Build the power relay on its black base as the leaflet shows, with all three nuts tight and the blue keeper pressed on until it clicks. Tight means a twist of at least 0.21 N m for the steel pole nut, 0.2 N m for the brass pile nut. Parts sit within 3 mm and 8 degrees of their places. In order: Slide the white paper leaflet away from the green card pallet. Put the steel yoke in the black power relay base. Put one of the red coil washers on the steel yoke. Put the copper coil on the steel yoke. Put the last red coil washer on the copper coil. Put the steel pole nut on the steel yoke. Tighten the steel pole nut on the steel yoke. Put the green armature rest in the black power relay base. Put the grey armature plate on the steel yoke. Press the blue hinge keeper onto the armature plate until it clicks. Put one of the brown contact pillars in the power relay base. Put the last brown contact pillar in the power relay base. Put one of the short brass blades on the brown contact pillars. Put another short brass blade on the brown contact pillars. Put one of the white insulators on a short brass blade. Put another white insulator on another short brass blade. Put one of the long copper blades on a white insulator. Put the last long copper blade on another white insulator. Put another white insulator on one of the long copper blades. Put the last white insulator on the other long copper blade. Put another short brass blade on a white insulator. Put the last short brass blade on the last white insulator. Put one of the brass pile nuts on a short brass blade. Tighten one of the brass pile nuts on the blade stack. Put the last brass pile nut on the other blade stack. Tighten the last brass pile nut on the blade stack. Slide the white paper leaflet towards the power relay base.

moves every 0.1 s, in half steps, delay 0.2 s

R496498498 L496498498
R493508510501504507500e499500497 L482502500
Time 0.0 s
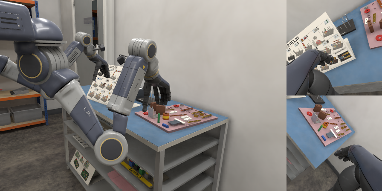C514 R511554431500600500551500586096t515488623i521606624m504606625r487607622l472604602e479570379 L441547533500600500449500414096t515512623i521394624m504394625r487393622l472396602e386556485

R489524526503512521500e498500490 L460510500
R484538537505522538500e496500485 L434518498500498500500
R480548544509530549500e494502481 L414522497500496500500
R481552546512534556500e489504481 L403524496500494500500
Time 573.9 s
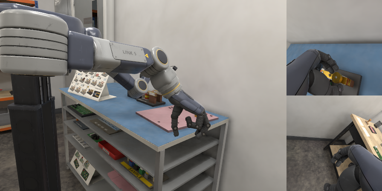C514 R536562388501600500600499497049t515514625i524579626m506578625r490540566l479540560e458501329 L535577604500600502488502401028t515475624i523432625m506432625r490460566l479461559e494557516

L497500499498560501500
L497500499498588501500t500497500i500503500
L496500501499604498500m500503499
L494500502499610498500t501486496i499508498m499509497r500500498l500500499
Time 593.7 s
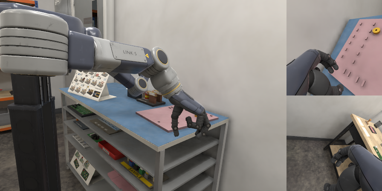C514 R536562388501600500600499497049t515514625i524579626m506578625r490540566l479540560e458501329 L557576575500600500400500503035t515478624i523428625m506429625r490460566l479461560e494555520

L566516412500538500500
L565516415500536500500
L567518416499534498500
L562518424499530498500
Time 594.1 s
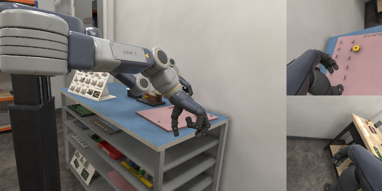C514 R536562388501600500600499497049t515514625i524579626m506578625r490540566l479540560e458501329 L574581553499600501406499535035t515478624i523428625m506429625r490460566l479461560e497553516

L553520435500524500500
L541520450500516500500
L525518466499510498500
L511512481499506498500
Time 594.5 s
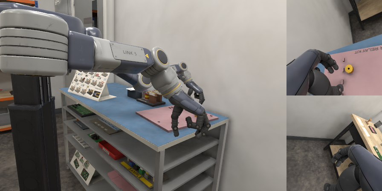C514 R536562388501600500600499497049t515514625i524579626m506578625r490540566l479540560e458501328 L585586540499600500413499550035t515478624i523428625m506429625r490460566l479461560e501547515

L503504493
hold
hold
hold
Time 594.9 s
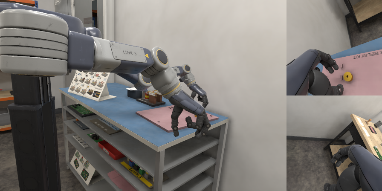C514 R535562388501600500600499497049t515514625i524579626m506578625r490540566l479540560e458501328 L586587538499600500414499551035t515478624i523428625m506429625r490460566l479461560e501546515

hold
hold
L497498502
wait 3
L494512492502510499500
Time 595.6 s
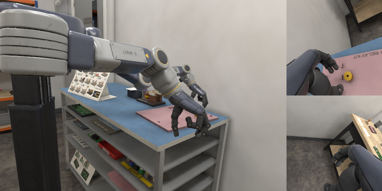C514 R536562388501600500600499497049t515514625i524579626m506578625r490540566l479540560e458501328 L586587539499600500414499551035t515478624i523428625m506429625r490460566l479461560e501546515

L493526483502518499500
L492538481500518500500
L492540488499514498500
L493534493499508498500
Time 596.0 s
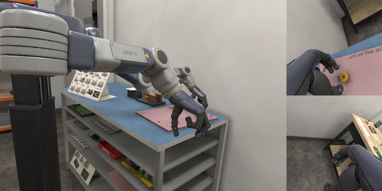C514 R536562388501600500600499497049t515514625i524579626m506578625r490540566l479540560e458501328 L585593536500600501420499560035t515478624i523428625m506429625r490460566l479461560e501547515

L495524496
L496512498
hold
hold
